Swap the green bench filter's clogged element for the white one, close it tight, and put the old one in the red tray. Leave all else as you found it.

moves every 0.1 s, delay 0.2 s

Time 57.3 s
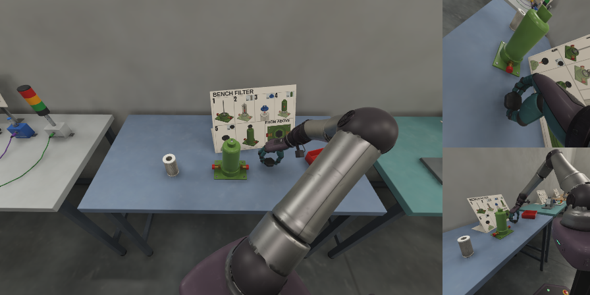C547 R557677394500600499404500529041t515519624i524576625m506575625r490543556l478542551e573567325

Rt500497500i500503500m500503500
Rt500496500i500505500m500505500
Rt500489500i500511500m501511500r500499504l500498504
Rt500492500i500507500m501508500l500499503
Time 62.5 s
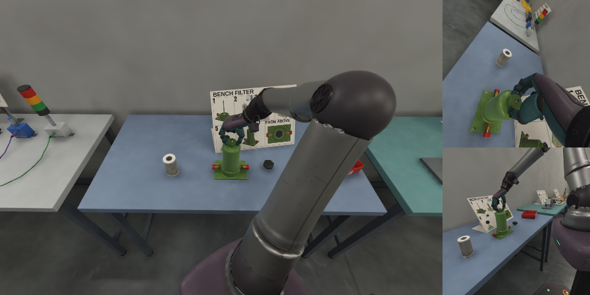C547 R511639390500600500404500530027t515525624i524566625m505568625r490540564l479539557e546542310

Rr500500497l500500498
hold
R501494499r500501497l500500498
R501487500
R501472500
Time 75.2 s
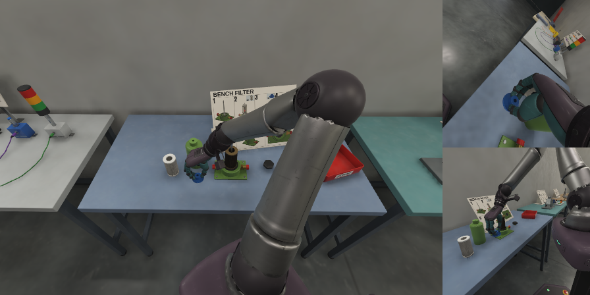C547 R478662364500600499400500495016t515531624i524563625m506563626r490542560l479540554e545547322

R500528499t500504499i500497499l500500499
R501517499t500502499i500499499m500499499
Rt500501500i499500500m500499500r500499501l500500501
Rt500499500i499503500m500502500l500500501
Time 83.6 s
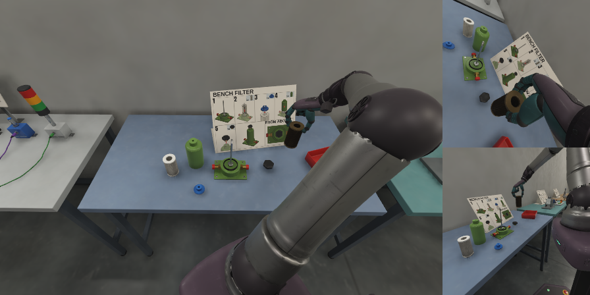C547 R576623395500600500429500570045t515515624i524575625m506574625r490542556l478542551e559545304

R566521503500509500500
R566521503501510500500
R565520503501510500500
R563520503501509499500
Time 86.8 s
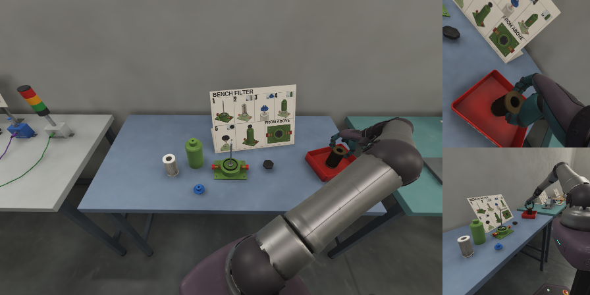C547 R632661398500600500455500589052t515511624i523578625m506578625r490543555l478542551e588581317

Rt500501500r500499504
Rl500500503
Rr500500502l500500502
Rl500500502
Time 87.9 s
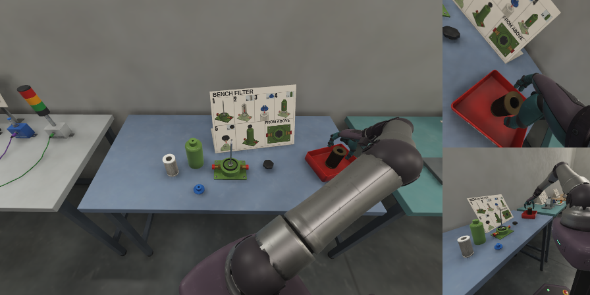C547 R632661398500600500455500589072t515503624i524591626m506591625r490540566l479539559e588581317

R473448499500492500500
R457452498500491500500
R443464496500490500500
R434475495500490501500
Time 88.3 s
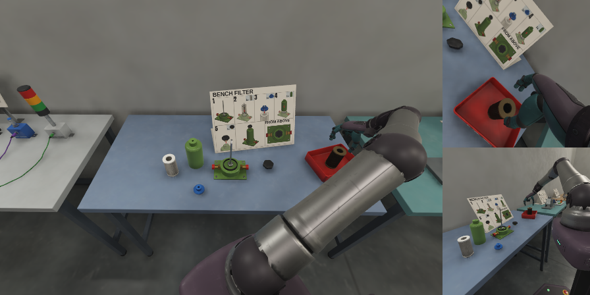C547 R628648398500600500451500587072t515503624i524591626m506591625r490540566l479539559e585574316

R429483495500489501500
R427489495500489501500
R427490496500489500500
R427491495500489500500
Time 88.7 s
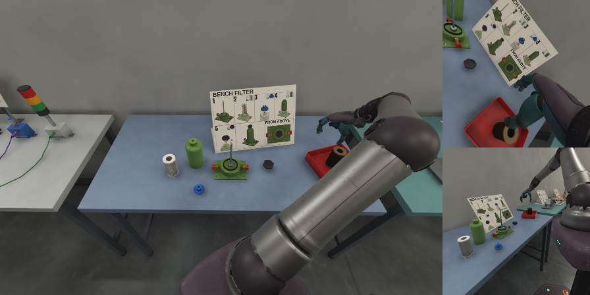C547 R609638397500600500441500581072t515503624i524591626m506591625r490540566l479539559e576560311

R428490495500489500500
R429491494500490500500
R429491495500490501500
R431492495500490501500
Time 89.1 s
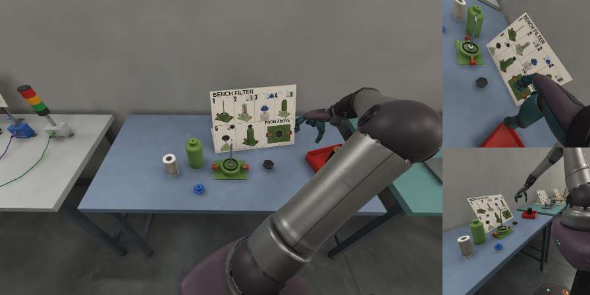C547 R585635396501600500431500573072t515503624i524591626m506591625r490540566l479539559e566551307

R430492495500489501500
R430493494500489500500
R428493494500489500500
R427493493500490500500
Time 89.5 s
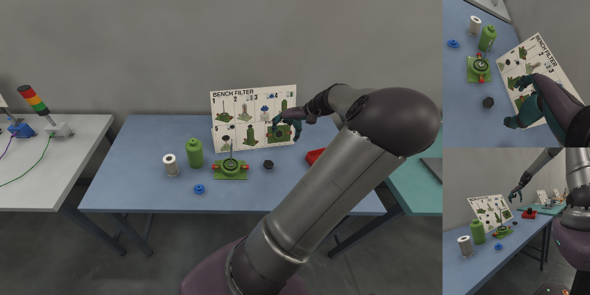C547 R561632395500600500423500564072t515503624i524591626m506591625r490540566l479539559e557544305

R427493493500490500500
R429493493500489500500
R430492493500489500500
R430490494500489501500
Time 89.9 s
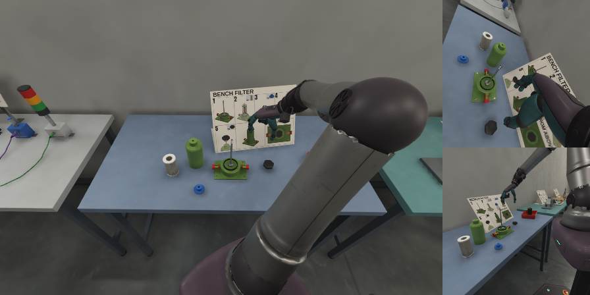C547 R537630393500600500416500554072t515503624i524591626m506591625r490540566l479539559e549540303

R429489494500489501500
R428489496500490500500
R429491496500490500500
R429492496500490500500
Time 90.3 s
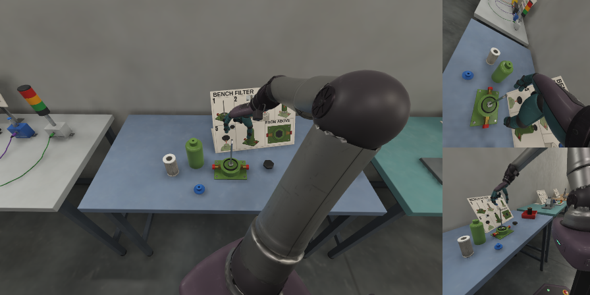C547 R514627392500600500410500543072t515503624i524591626m506591625r490540566l479539559e543538304

R430492495500489501500
R430493495500489501500
R430493494500489501500
R429493494501490500500
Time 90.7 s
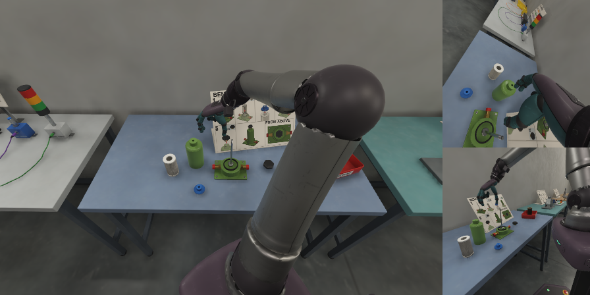C547 R490625391501600500405501532072t515503624i524591626m506591625r490540566l479539559e538538307

R430496494501490500500
R432503494501490500500
R438517494500489501500
R445533494500489501500
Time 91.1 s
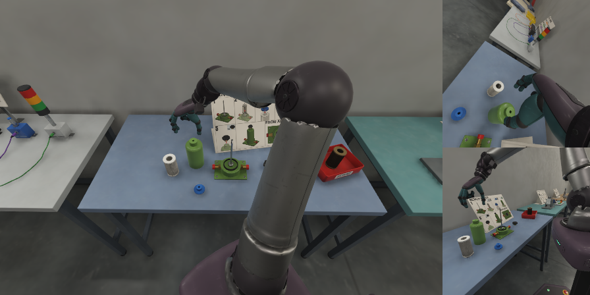C547 R466623389501600500402501520072t515503624i524591626m506591625r490540566l479539559e532540314

R458549495500489501500
R473560496500490500500
R487560497501490500500
R495551498501490501500
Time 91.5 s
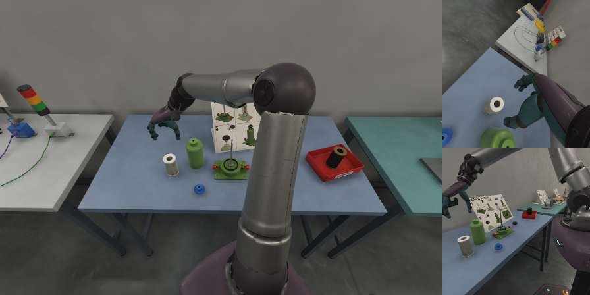C547 R447632388500600500400500507072t515503624i524591626m506591625r490540566l479539559e526546326

R499536499501491501500
R501523499500492501500
R502512500
hold
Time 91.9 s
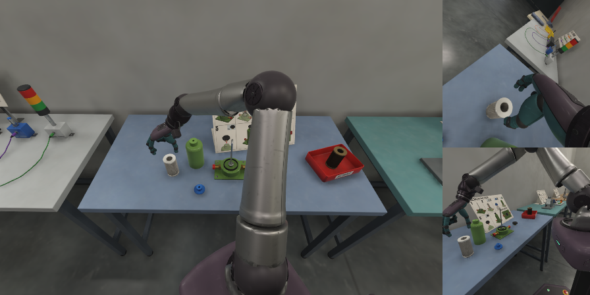C547 R443650387500600500400500495072t515503624i524591626m506591625r490540566l479539559e525555337

hold
hold
hold
hold
R502500499
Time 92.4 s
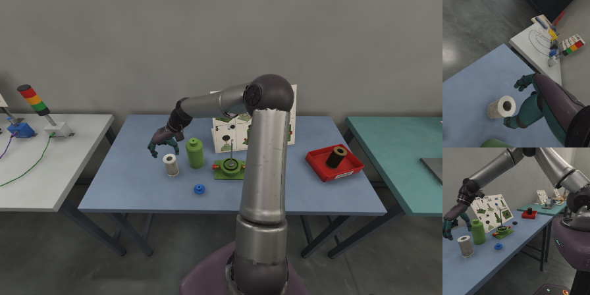C547 R444653387500600500400500491072t515503624i524591626m506591625r490540566l479539559e525557340

R503500499
hold
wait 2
R501509500
R502519500
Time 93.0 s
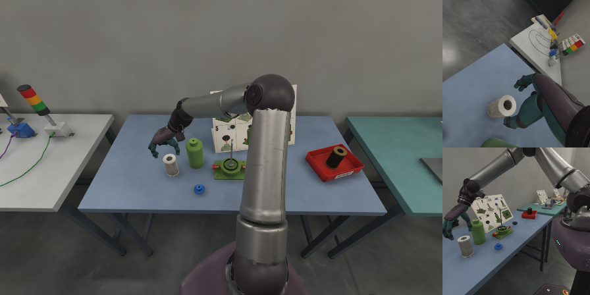C547 R444653387500600500400500491072t515503624i524591626m506591625r490540566l479539559e526557339

R503526501
R503525501
R502517500
hold
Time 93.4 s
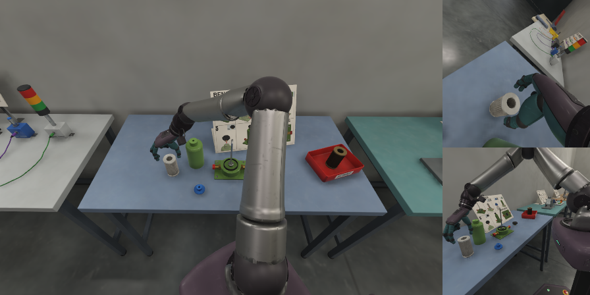C547 R445659388500600500400500491072t515503624i524591626m506591625r490540566l479539559e526560342

hold
Rt500505500i500496500m500495500
hold
Ri500496500m500495500
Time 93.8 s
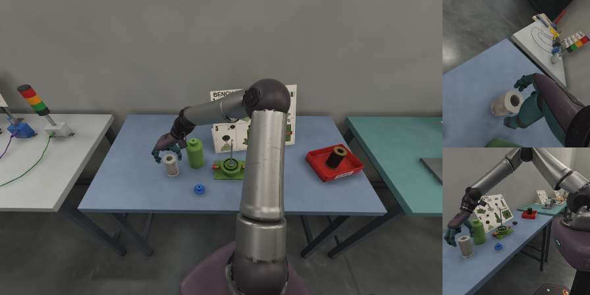C547 R445663388500600500400500491072t515503624i524591626m506591625r490540566l479539559e526562344

Rt500504500i500496500m500495500
Rt500504500i500496500m500495500
Rt500504500i500496500m500495500
Rt500504500i500496500m500495500
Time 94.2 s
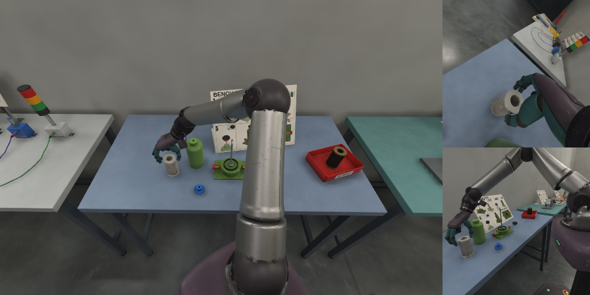C547 R445663388500600500400500491060t515509624i524585626m506583625r490540566l479539559e526562344

Rt500504500i500495500m500495500
Rt500504500i500495500m500495500
Rt500504500i500495500m500495500
Rt500499500i500494500m500499500
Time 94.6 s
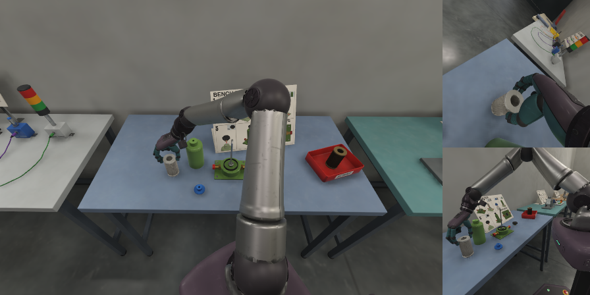C547 R445663388500600500400500491050t515514624i523579626m506577625r490540566l479539559e526562344

Rt500501500i500499500m500499500
Rt501510499i500497499m500495499r500500499l500500499
Rt501520497i499493499m500491498r500500497l501500497
R500498499t502525495i499489498m500489496
R500491499m500489496r500500497l501501497
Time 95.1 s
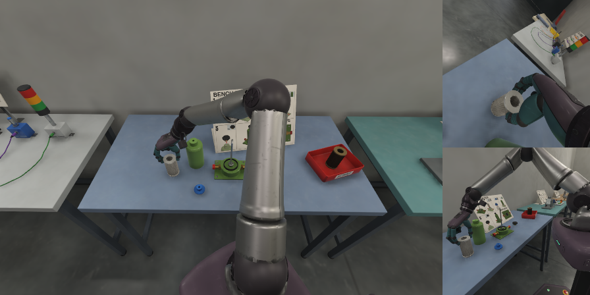C547 R445663388500600500400500491047t515514625i524576626m506575626r490540565l479539559e526562344

R500484498t501524495i499487498m500487496r500500497l500500498
R500477498l500500498
R501474499r500500497l500500498
R501478500
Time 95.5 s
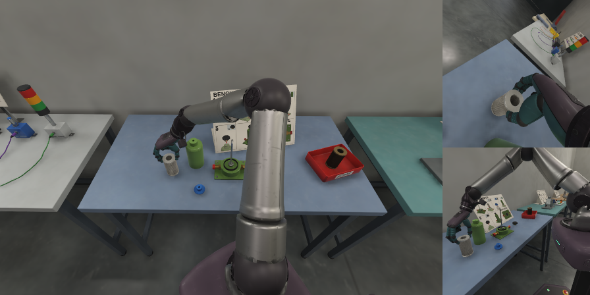C547 R445661387500600500400500491044t515516624i524576625m506575625r490540561l479540556e526561343

R501484500t502524495r500501497l500501498
hold
hold
Rr499501499l500501499
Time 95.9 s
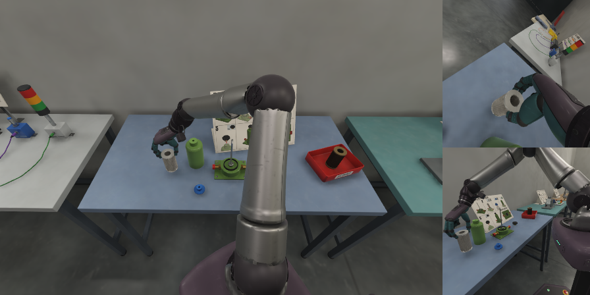C547 R445653388500600500400500491044t515516624i524576626m506575625r491540558l479540553e526557340

hold
hold
R501487499500501500500r500501499l500501499
R501474500500503500500
R503454500500505500500
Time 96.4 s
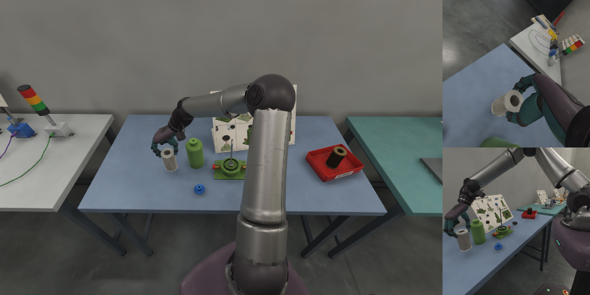C547 R445653388500600500400500491044t515516624i524576626m506575625r490542557l478542552e526557339

R506441500500507500500
R514433499500507500500
R523434500500507500500
R535440501500507500500
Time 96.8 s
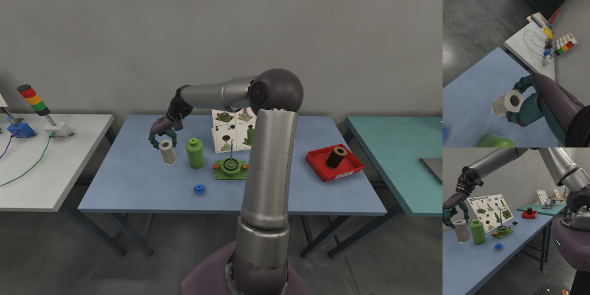C547 R446638388500600500400500497044t515516624i524576626m506575625r490542556l478542551e527552333

R546448502499507500500
R557459501499507500500
R565470501499507500500
R569479502499507500500
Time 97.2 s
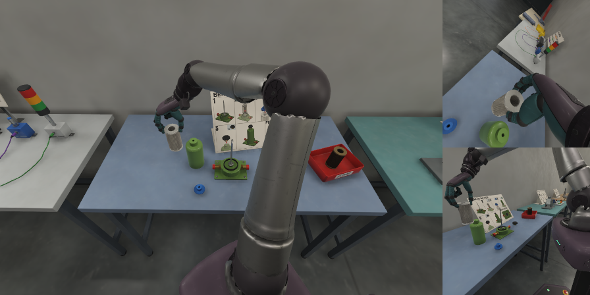C547 R457618388500600500400500505044t515516624i524576626m506575625r490542556l478542551e530543320

R571484504499507500500
R571486505499507500500
R572486504500507499500
R572486503500507499500
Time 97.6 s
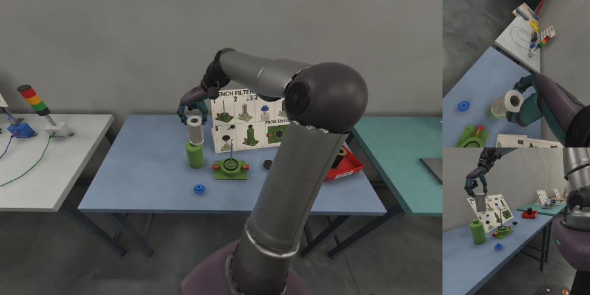C547 R480611390499600499401499514044t515516624i524576626m506575625r490542556l478542551e536539310

R569488502500507499500
R558496502499507500500
R544507502499507500500
R527522500e512504501
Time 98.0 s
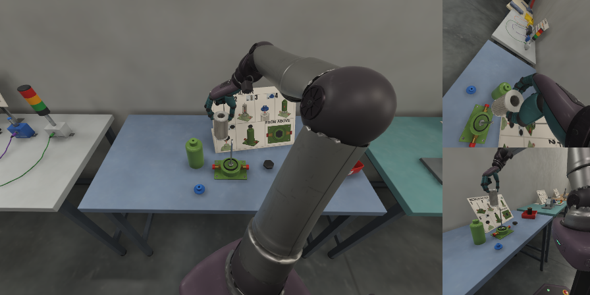C547 R503607391500600499402500522044t515516624i524576626m506575625r490542556l478542551e539537304

R513534499
R504547498
R501557498t503524495r500501500
R500565498
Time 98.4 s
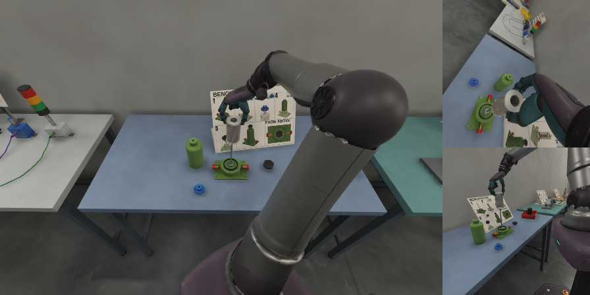C547 R512614391499600498404500527044t515516624i524576626m506575625r490542556l478542551e543538303

R500567498
R499558498
R500546498
R500529498
